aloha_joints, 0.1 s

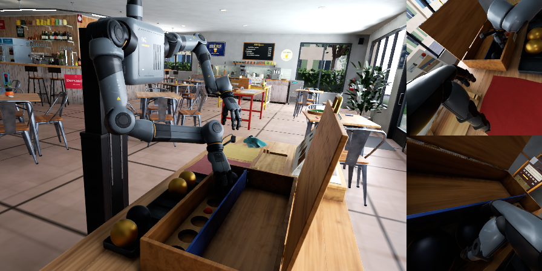R joints 11 13 -46 84 -16 -89 110, 498 -126 56, 3 9 -100, 51 -86 -7, 67, tips 16 4 124, 27 88 125, 6 87 124, -14 43 56. L joints 62 96 -105 132 37 -15 38, 440 230 222, 0 0 -100, -71 71 0, 89, tips 17 6 124, 28 -100 125, 6 -100 125, -13 -40 66. Torso joints 813. Base. Camera 658 -1013 495, -26 93 -26, 96 29 6
[1.089, 1.667, -1.826, 2.305, 0.641, -0.262, 0.655, 0.93, 0.017, 0.006, 0.124, 0.028, -0.100, 0.125, 0.006, -0.100, 0.125, -0.013, -0.040, 0.066, 0.188, 0.229, -0.808, 1.467, -0.278, -1.547, 1.919, 0.69, 0.016, 0.004, 0.124, 0.027, 0.088, 0.125, 0.006, 0.087, 0.124, -0.014, 0.043, 0.056, 0.813, 0.000, 0.000, 0.000]

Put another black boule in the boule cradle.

[1.088, 1.668, -1.826, 2.306, 0.639, -0.261, 0.656, 0.93, 0.017, 0.006, 0.124, 0.028, -0.099, 0.125, 0.006, -0.100, 0.125, -0.013, -0.040, 0.066, 0.186, 0.230, -0.808, 1.473, -0.279, -1.550, 1.918, 0.72, 0.017, 0.003, 0.124, 0.027, 0.090, 0.125, 0.006, 0.089, 0.125, -0.013, 0.043, 0.056, 0.813, 0.000, 0.000, 0.000]
